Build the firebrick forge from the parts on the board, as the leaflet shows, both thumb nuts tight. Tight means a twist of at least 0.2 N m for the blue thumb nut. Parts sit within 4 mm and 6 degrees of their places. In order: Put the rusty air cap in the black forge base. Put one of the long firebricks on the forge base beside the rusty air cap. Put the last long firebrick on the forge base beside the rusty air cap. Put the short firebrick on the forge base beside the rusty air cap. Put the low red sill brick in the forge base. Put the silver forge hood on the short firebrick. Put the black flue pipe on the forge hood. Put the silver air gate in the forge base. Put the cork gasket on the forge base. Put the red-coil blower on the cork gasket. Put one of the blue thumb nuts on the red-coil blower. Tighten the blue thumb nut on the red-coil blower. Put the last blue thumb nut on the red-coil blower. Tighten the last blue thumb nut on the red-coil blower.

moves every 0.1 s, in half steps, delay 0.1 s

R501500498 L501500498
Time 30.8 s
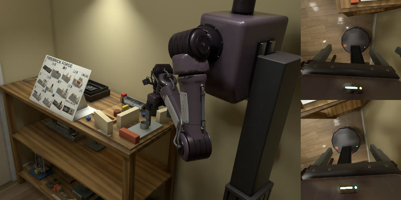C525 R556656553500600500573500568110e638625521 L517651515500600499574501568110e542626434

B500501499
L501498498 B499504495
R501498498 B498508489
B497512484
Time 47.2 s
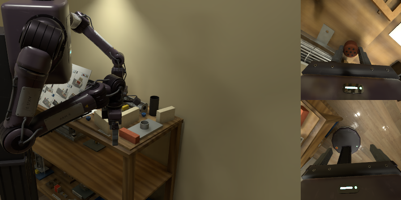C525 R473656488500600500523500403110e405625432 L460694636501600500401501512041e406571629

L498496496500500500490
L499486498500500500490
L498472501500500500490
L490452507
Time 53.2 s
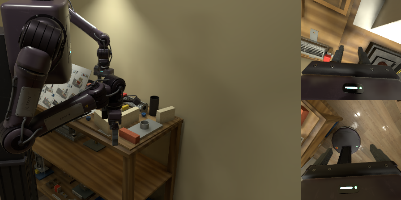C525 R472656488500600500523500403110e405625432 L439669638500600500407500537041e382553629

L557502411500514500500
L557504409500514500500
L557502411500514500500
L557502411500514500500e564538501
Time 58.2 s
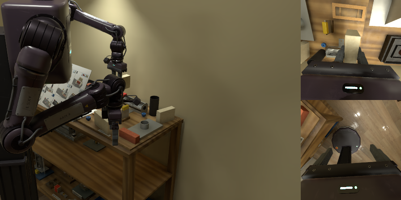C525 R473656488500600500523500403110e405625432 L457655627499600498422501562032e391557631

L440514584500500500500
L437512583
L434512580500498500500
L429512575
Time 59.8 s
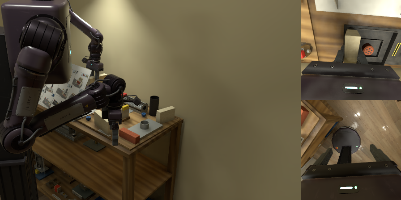C525 R473656488500600500523500403110e405625432 L418670669498600496421501561032e380553628

hold
L496498497500498500500
L496500497
L498504496
L498506496500500500500
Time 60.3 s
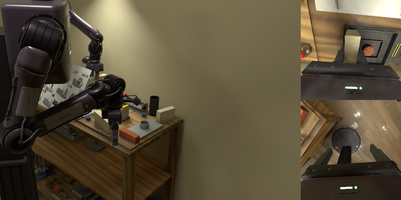C525 R473656488500600500523500403110e405625432 L418671669498600496420501560032e381553629

L499506498
L500506500
L500504500502500499500
L499502498505500497500
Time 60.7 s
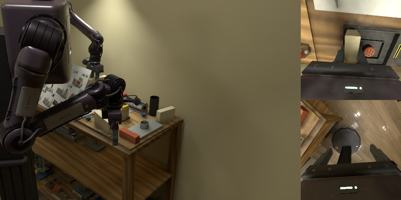C525 R473656488500600500523500403110e405625432 L418673669498600496420501560032e382554629

L499502494506500495500
L498500492505500496500
L499502494504500498500
L500504496
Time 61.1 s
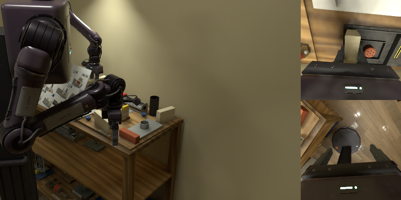C525 R472656488500600500523500403110e405625432 L418674668500600499420501560032e381553629

L501506497
L499506498
L496508497
L496508497
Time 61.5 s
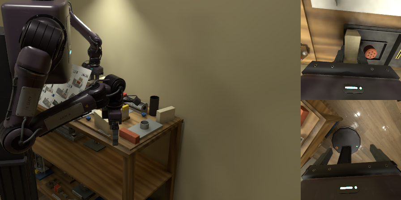C525 R473656488500600500523500403110e405625432 L418677668500600499420500560032e382554629

L496506497
L499506498
L499504498
hold
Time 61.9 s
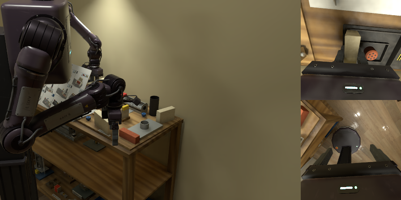C525 R472656488500600500523500403110e405625432 L418679669500600500420500560032e383555629

L498500496500500500500
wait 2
L498500496500500500514
L498498496
L498488496
L500474496
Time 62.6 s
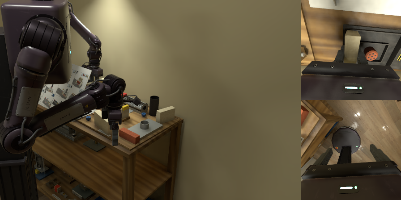C525 R473656488500600500523500403110e405625432 L418679668500600500420500560032e383555629

L506448493500498500500
L513430485500494500500
L530422475500488500500
L549424459500480500506
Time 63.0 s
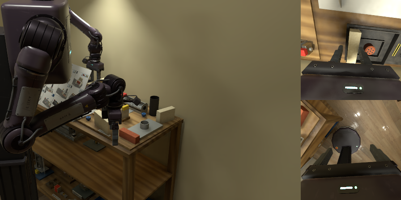C525 R472656488500600500523500403110e405625432 L421667666500600500418500558046e378550628

L563438446500474500500
L569456436500470500500
L569476425498466501500
L565490416498464501500
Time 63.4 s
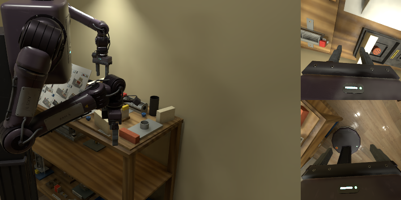C525 R473656488500600500523500403110e405625433 L435655654501600500408501539052e376549627

L556502412500464500500
L544510411500464500500
L534516409500462500500
L528520405500462500500
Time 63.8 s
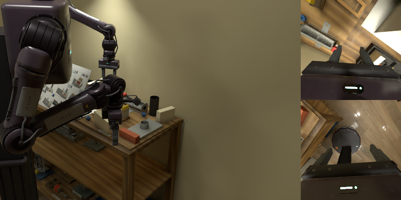C525 R473656488500600500523500403110e405625432 L447656636500600500401500512052e381552629

L520522402500464500500
L514522403500464500500
L508524401500464500500
L502524397500462500500
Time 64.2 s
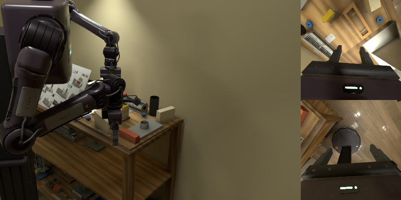C525 R473656488500600500523500403110e405625432 L451662615500600501401500484052e387556630

L498524397500462500500
L493524397500464500500e548524504
L489524397500464500500e551530500
L488522400499464498500e550538494
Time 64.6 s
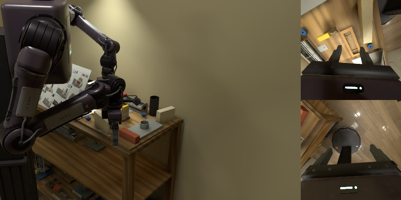C525 R473656488500600500523500403110e405625432 L451667592500600501410500457052e396563631

L481524409500470500500
L486522427500476500500
L490522456500486500500
L495520480500494500500
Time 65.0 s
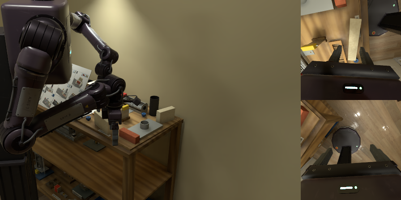C525 R473656488500600500523500403110e405625432 L448673575500600501420500439052e407571629

L497512493
hold
hold
hold
L499504498
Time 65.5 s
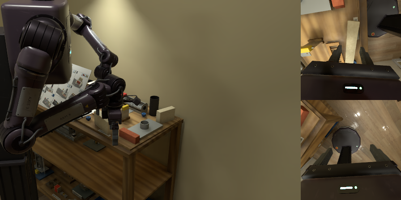C525 R473656488500600500523500403110e405625432 L448675574500600501421500438052e409574628

L499514498
L496526497
L496536497
L498542496501502497500
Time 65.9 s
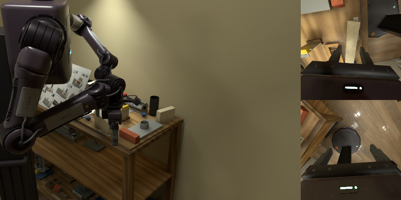C525 R473656488500600500523500403110e405625432 L448678573500600501421500438052e409575628

L498540496
L499530498500500500500
L499516498
L499506498
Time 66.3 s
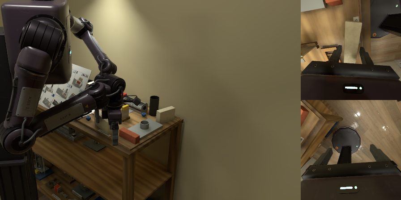C525 R473656488500600500523500403110e405625432 L448687573500600501421501439052e411579627

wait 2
L496498497500500500460
L499498498500500500460
L499498498500500500460
hold
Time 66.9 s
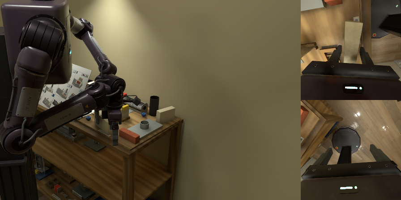C525 R473656488500600500523500403110e405625432 L448688573500600501421501439052e411579626

L499500498500500500460
L499500498500500500468
L499498498
L497488499
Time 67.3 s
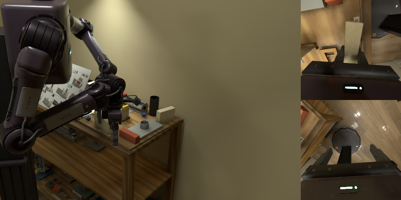C525 R473656488500600500523500403110e405625432 L448688573500600501421500439032e411579626

L499476503
L502456514502504499500
L506440531502510499500
L508436554499514498500
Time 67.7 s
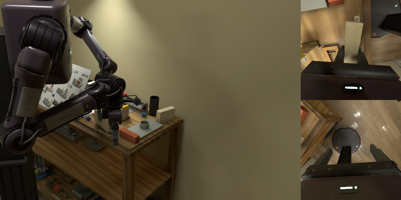C525 R473656488500600500523500403110e405625432 L448683575500600501420501440032e409576628

L511442575497518499500
L511450588500522500500
L509458593500524500500
L505464595500524500500
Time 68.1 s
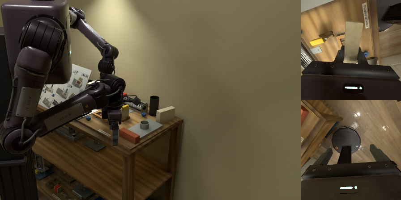C525 R472656488500600500523500403110e405625432 L450671591501600500413501451032e398565630

L500468598500524500500
L496472599500526500500
L492476601501526497500
L486478602501528497500
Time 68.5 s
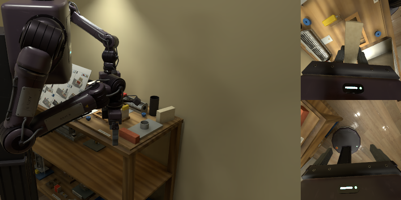C525 R473656488500600500523500403110e405625432 L451664613500600499405500469032e388557630

L481478600500528500500
L475476598500528500500
L473476597500528500500
L467478595500528500500
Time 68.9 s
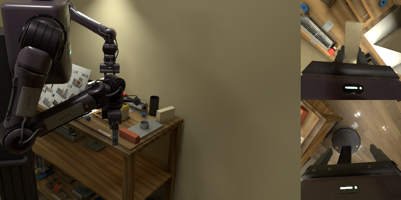C525 R473656488500600500523500403110e405625432 L447660636501600498400501490032e382553629

L461478591500528500500
L453476588502530499500e488500499
L447476585500530500500
L441478581500528500500
